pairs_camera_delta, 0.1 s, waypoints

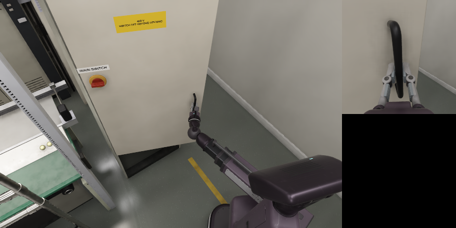R 140 -55 1340, 7 -80 59, 100 5 -5, 11. Camera 2124, -1 -59 -81

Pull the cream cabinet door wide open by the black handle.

position x=-1 y=+11 z=-8 rotation rx=+0.0 ry=+0.4 rz=+0.6 grip=-11
